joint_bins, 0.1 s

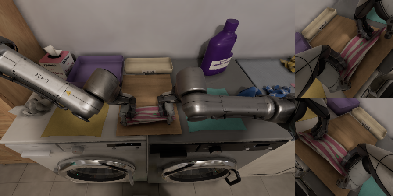R joints 52 46 -63 139 50 -93 80, 461 -77 52, -30 0 -95, 92 27 -29, 39, tips 14 23 134, 25 79 135, 6 79 135, -11 79 131. L joints 94 54 -112 140 46 -57 106, 455 79 51, -30 0 -95, -92 27 29, 40, tips 14 -23 134, 25 -79 135, 6 -79 135, -11 -79 131. Torso joints 706. Base. Head 0 49. Camera 134 0 551, 66 0 -75, 0 -100 0

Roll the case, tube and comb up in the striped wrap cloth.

127 128 128 129 128 128 129 96 128 128 128 128 128 128 128 128 128 128 128 128 127 128 128 130 128 127 129 98 128 128 128 128 128 128 128 128 128 128 128 128 128 128 128 128 128 128
